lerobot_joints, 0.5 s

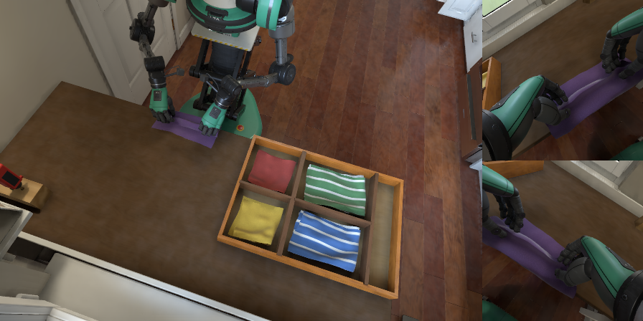R joints 21 29 -29 121 26 -78 38, 460 -75 757, -11 24 -96, 98 16 -8, 15, tips 15 32 124, 21 62 125, 4 62 125, -13 62 122, -27 63 109. L joints 16 19 -22 122 20 -82 29, 460 73 759, -11 -25 -96, -99 15 7, 14, tips 15 -32 124, 21 -61 125, 4 -62 125, -13 -62 121, -27 -63 109. Torso joints 189. Base. Camera 1098 355 1764, -47 -8 -88, -30 95 7
{"right_j1.pos": 21.2, "right_j2.pos": 28.8, "right_j3.pos": -29.2, "right_j4.pos": 121.2, "right_j5.pos": 25.8, "right_j6.pos": -77.6, "right_j7.pos": 37.6, "right_grip.pos": 15, "right_thumb_x.pos": 15.0, "right_thumb_y.pos": 32.1, "right_thumb_z.pos": 124.1, "right_index_x.pos": 21.0, "right_index_y.pos": 62.1, "right_index_z.pos": 125.2, "right_middle_x.pos": 3.8, "right_middle_y.pos": 61.7, "right_middle_z.pos": 125.2, "right_ring_x.pos": -12.7, "right_ring_y.pos": 62.1, "right_ring_z.pos": 121.6, "right_little_x.pos": -27.2, "right_little_y.pos": 62.8, "right_little_z.pos": 108.9, "left_j1.pos": 16.0, "left_j2.pos": 18.7, "left_j3.pos": -22.4, "left_j4.pos": 121.5, "left_j5.pos": 19.9, "left_j6.pos": -81.5, "left_j7.pos": 28.9, "left_grip.pos": 15, "left_thumb_x.pos": 15.0, "left_thumb_y.pos": -32.1, "left_thumb_z.pos": 124.4, "left_index_x.pos": 21.3, "left_index_y.pos": -61.5, "left_index_z.pos": 125.3, "left_middle_x.pos": 3.8, "left_middle_y.pos": -61.6, "left_middle_z.pos": 125.3, "left_ring_x.pos": -13.0, "left_ring_y.pos": -61.8, "left_ring_z.pos": 121.1, "left_little_x.pos": -27.2, "left_little_y.pos": -63.4, "left_little_z.pos": 108.9, "t1.pos": 189.5, "forward.pos": 0.0, "left.pos": 0.0, "turn_left.pos": 0.0}

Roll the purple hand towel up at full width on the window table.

{"right_j1.pos": 16.9, "right_j2.pos": 30.7, "right_j3.pos": -26.6, "right_j4.pos": 125.2, "right_j5.pos": 25.8, "right_j6.pos": -71.8, "right_j7.pos": 37.7, "right_grip.pos": 15, "right_thumb_x.pos": 15.1, "right_thumb_y.pos": 32.0, "right_thumb_z.pos": 124.0, "right_index_x.pos": 21.0, "right_index_y.pos": 62.1, "right_index_z.pos": 124.9, "right_middle_x.pos": 3.9, "right_middle_y.pos": 61.6, "right_middle_z.pos": 125.2, "right_ring_x.pos": -12.7, "right_ring_y.pos": 61.5, "right_ring_z.pos": 121.7, "right_little_x.pos": -27.2, "right_little_y.pos": 63.4, "right_little_z.pos": 108.8, "left_j1.pos": 11.7, "left_j2.pos": 19.8, "left_j3.pos": -20.0, "left_j4.pos": 125.4, "left_j5.pos": 21.3, "left_j6.pos": -75.6, "left_j7.pos": 28.4, "left_grip.pos": 15, "left_thumb_x.pos": 14.8, "left_thumb_y.pos": -32.6, "left_thumb_z.pos": 124.3, "left_index_x.pos": 21.2, "left_index_y.pos": -61.5, "left_index_z.pos": 125.6, "left_middle_x.pos": 3.7, "left_middle_y.pos": -61.4, "left_middle_z.pos": 125.2, "left_ring_x.pos": -13.0, "left_ring_y.pos": -62.1, "left_ring_z.pos": 121.1, "left_little_x.pos": -27.8, "left_little_y.pos": -64.1, "left_little_z.pos": 109.4, "t1.pos": 189.5, "forward.pos": 0.1, "left.pos": 0.0, "turn_left.pos": 0.0}
